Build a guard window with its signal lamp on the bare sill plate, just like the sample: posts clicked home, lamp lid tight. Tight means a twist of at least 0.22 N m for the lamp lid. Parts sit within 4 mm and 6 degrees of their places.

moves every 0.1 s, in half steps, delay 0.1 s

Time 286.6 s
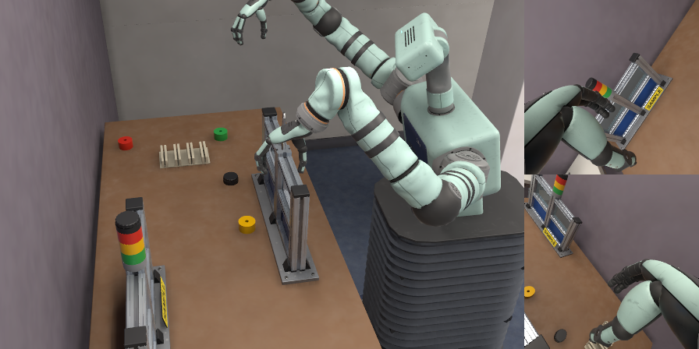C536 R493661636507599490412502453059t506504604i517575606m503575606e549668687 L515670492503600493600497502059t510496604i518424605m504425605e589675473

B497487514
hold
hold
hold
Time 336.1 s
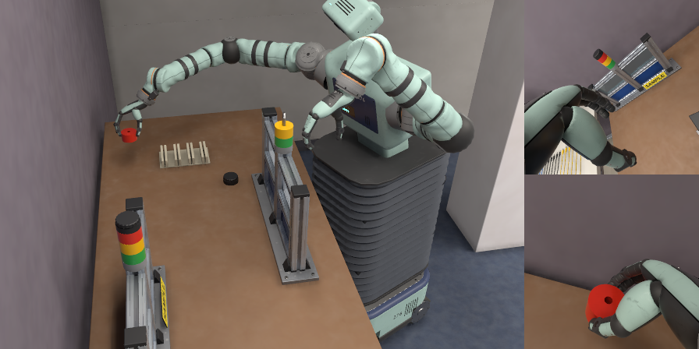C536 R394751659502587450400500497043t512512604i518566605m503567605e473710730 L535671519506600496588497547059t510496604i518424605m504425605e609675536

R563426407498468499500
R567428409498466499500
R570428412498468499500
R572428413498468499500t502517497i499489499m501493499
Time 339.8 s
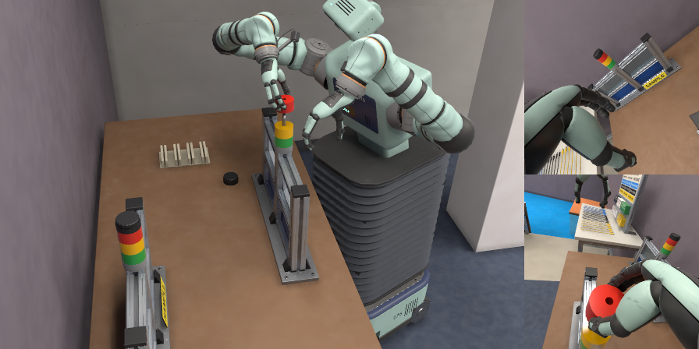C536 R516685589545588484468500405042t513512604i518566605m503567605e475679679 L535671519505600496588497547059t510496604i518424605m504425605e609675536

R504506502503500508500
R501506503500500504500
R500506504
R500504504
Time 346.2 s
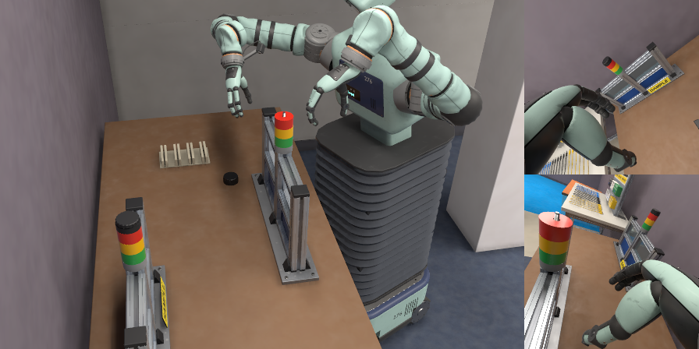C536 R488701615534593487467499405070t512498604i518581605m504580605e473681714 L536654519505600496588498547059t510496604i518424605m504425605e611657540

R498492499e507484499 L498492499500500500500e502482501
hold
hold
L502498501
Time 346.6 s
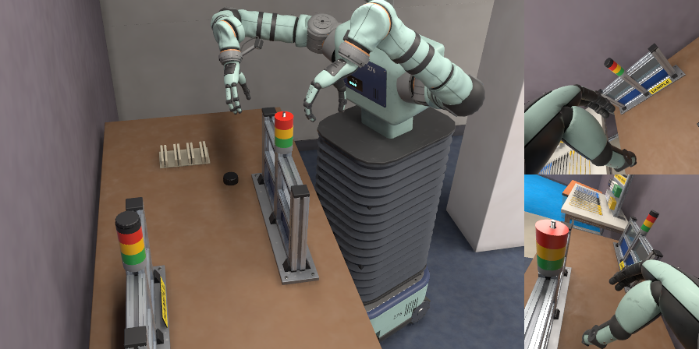C536 R488700614535593488467500405070t512498604i518581605m504580605e474679714 L535653519505600496588497547059t510496604i518424605m504425605e612655540

hold
R500500504
R497516512
R492534523
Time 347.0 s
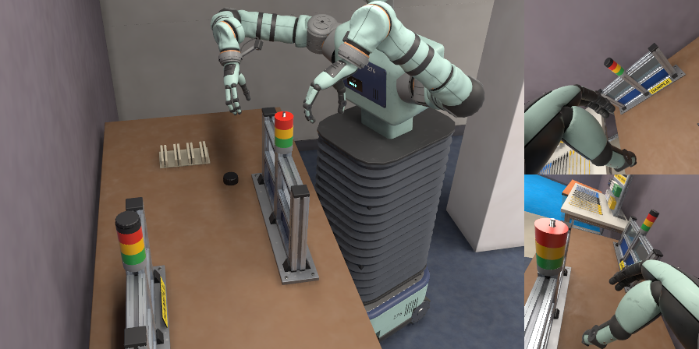C536 R487701614535593488467500405070t512498604i518581605m504580605e474680715 L535653519505600496588497547059t510496604i518424605m504425605e612655540

R489552532
R484566539
R479582545502500505500
R477594549505500513500
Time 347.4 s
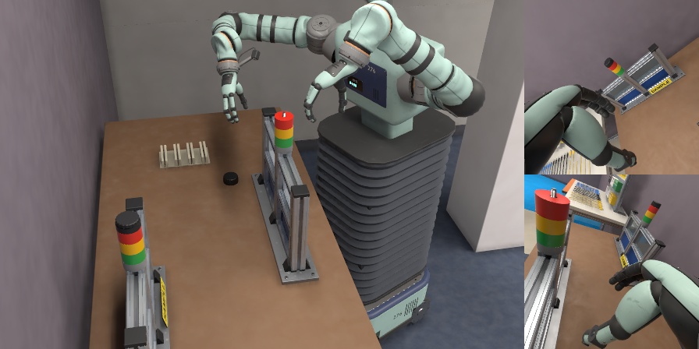C536 R484715622534593488467499406070t512498604i518581605m504580605e476687724 L535653519505600496588498547059t510496604i518424605m504425605e612655540

R482600553508500521500
R486602553509500525500
R486602548511500526500
R488600545512500527500
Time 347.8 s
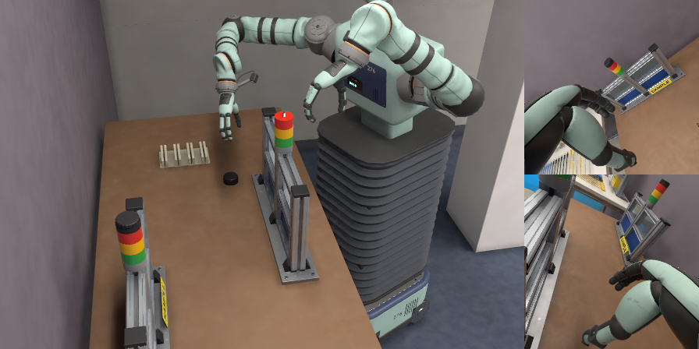C536 R479738633519598493467499406070t512498604i518581605m504580605e479695733 L535653519505600496588498547059t510496604i518424605m504425605e612655540

R492598540511500526500
R497596533508500523500
R497584523505502515500
R498570514
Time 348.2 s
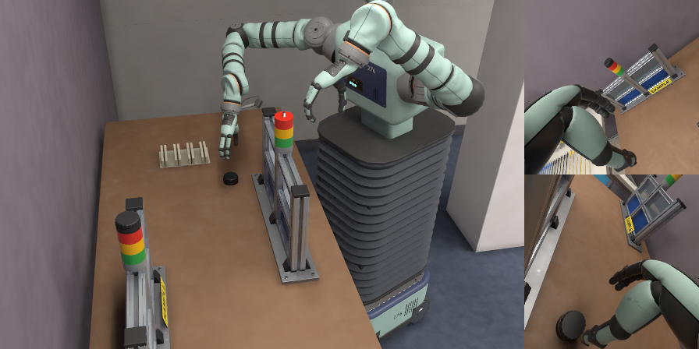C536 R476761641501600500467500405070t512498604i518581605m504580605e482704737 L535653519505600496588498547059t510496604i518424605m504425605e612655540

R501554507501500503500
R502538501
R503518499
R502504501
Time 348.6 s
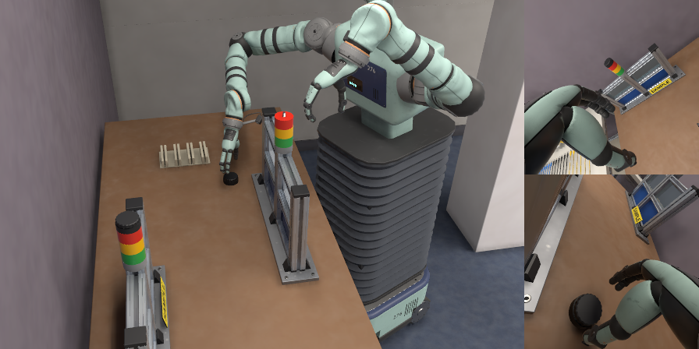C536 R476772642500600500467500406070t512498604i518581605m504580605e484710736 L535653519505600496588498547059t510496604i518424605m504425605e612655540

hold
hold
R499512497
R496528494501500498500
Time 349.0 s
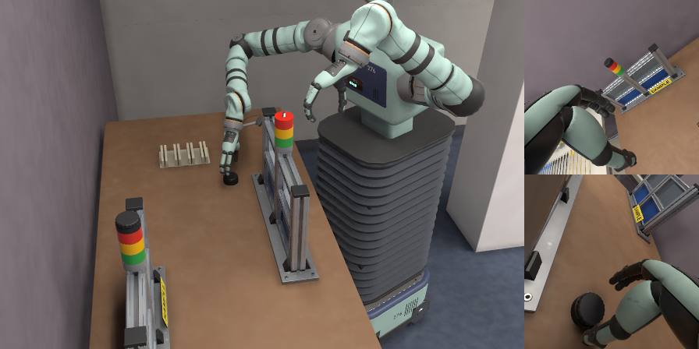C536 R476773642500600500467500406070t512498604i518581605m504580605e484711736 L535653519505600496588498547059t510496604i518424605m504425605e612655540

R498534495
R499536497
R500532500
R502526501
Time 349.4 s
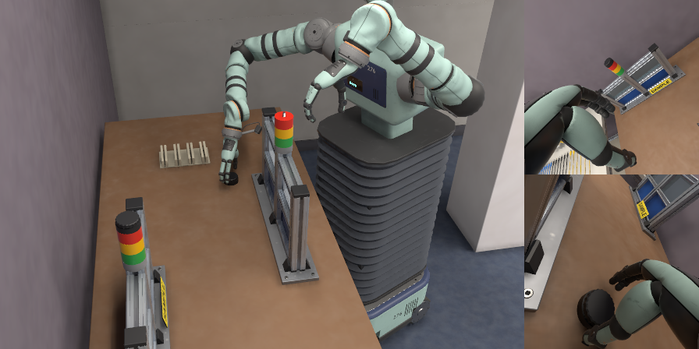C536 R475781641501600501467501406070t512498604i518581605m504580605e485716734 L535653519505600496588498547059t510496604i518424605m504425605e612655540

R502512501
hold
R502498501
hold
L501498503
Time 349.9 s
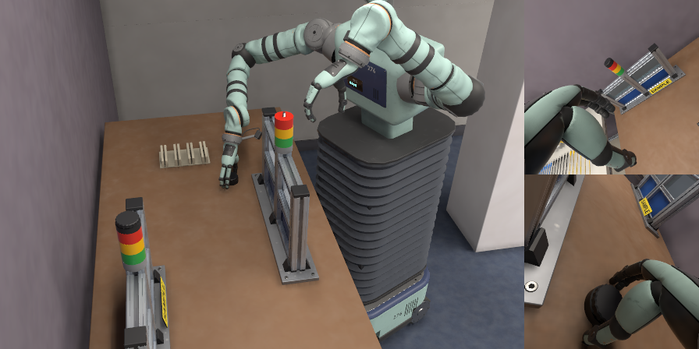C536 R475784641500600501467501406070t512498604i518581605m504580605e485718733 L535653519505600496588498547059t510496604i518424605m504425605e612655540

Rm500501500
Rt500507500i500494500m500494500
Rt500513500i500489500m500488500
Rt500514500i500488500m500488500
Rt500513500i500488500m500488500
R502498501t500511500i500488500m500488500
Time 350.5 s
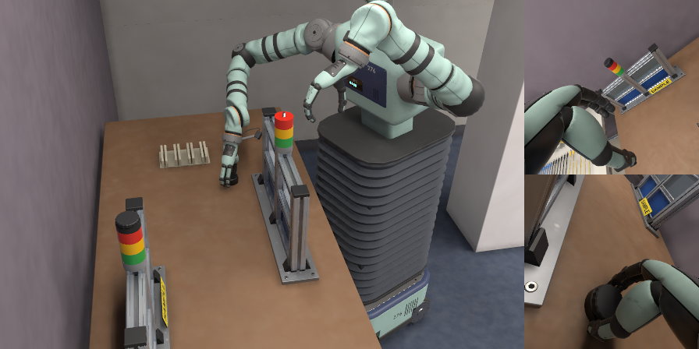C536 R475784641500600501467501406046t512511604i518569605m504569605e485718733 L535653519505600496588498547059t510496604i518424605m504425605e612655540

Rt501504500i500497500m500499500
Rt501513498i500494499m500499499
R502500501500502500500t502523496i500490498m500497499
Ri499488498m500495499
R500498500500500500500t502523495i499485497m500492498
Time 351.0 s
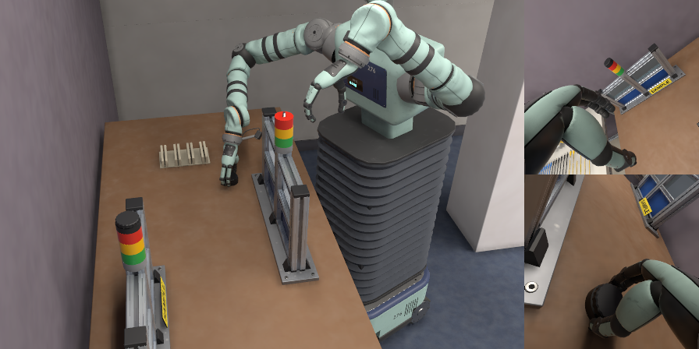C536 R475784640500600501466501406043t512513604i518568605m503568605e485718733 L535653519505600496588498547059t510496604i518424605m504425605e612655540

R500488500m500491498
R499470502
R500446500i500485498m500492499
R501426498
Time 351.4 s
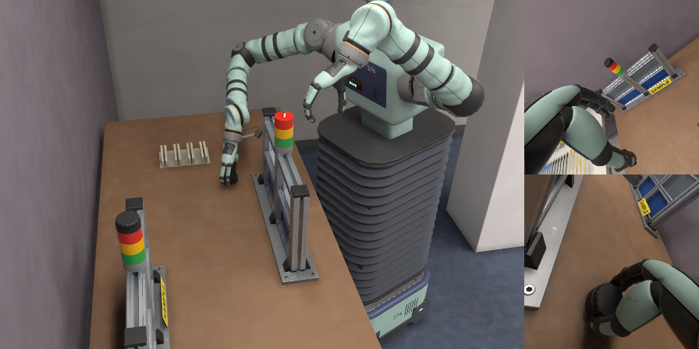C536 R475780640500600501466501406042t512513604i517567605m503567605e484714734 L535653519505600496588498547059t510496604i518424605m504425605e612655540

R505408493 L504496502
R507392488
R510382482
R513376475
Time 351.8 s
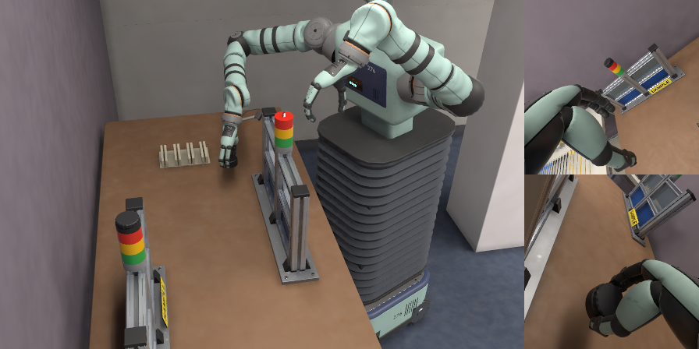C536 R476759638500600500466500406042t512513604i518568605m503568605e480702734 L535653519505600496588498547059t510496604i518424605m504425605e612655540

R517376470500494500500
R524380464500486500500
R529382458501478498500
R531382452501472498500
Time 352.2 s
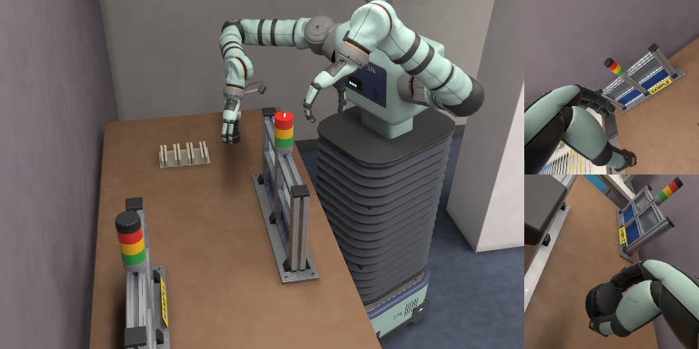C536 R480733631500600501473501404042t512513604i518568605m503568605e476690726 L535653519505600496588498547059t510496604i518424605m504425605e612655540

R535386448500470500500
R544392443498470499500
R550400439498472499500
R553406436500472500500
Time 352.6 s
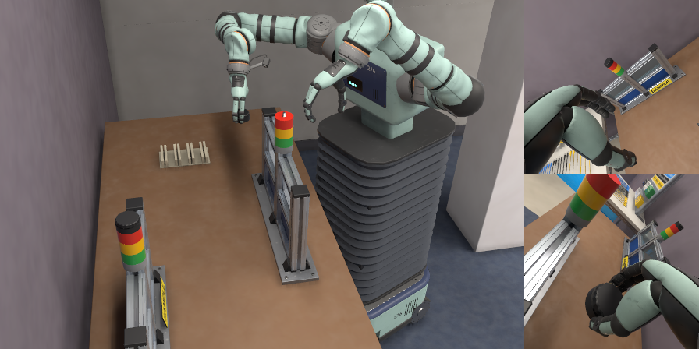C536 R489709619500600501495501400042t512513604i518568605m503567605e474679710 L535653519505600496588498547059t510496604i518424605m504425605e612655540

R559414432500470500500
R565422428498470499500
R568436427498472499500
R566452432497476501500
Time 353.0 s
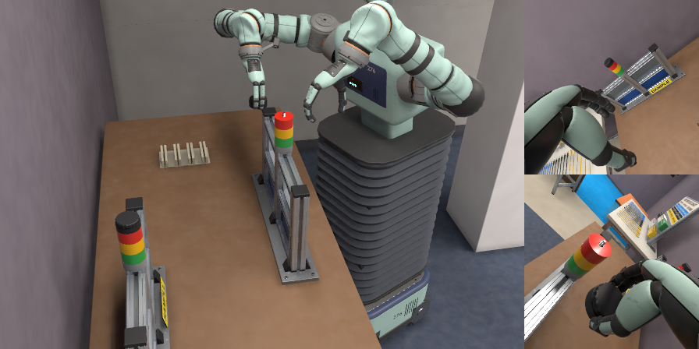C536 R502691603500600501518501402042t512513604i518568605m503567605e476671689 L535653519505600496588498547059t510496604i518424605m504425605e612655540

R557466442497478501500
R546478452498482499500
R536492467498488499500
R520508483497492501500
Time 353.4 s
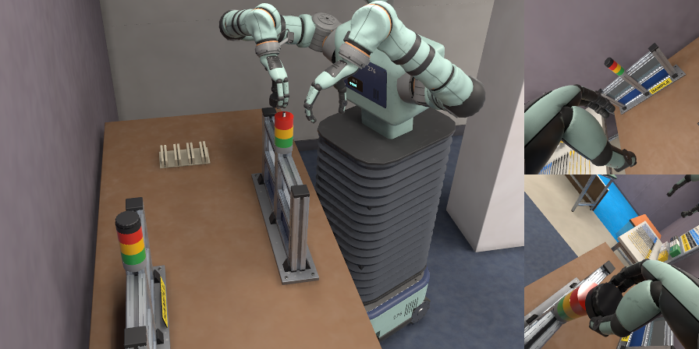C536 R514685590500600501533501406042t512513604i518568605m503567605e481668675 L535653518505600496588498547059t510496604i518424605m504425605e612655540

R509512495
hold
hold
hold
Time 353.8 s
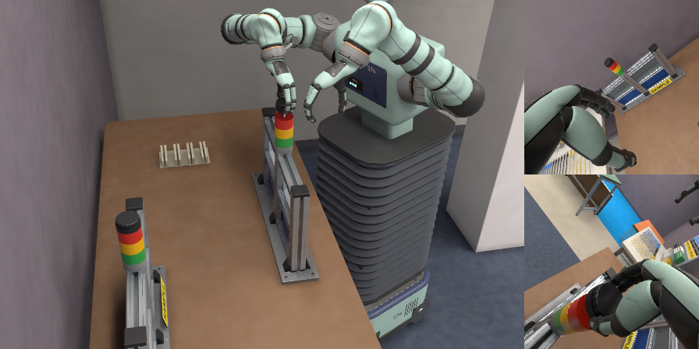C536 R516687589500600501536501407042t512513604i518568605m503567605e481669674 L535653519505600496588498547059t510496604i518424605m504425605e612655540

hold
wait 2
R498498504
hold
R500498504
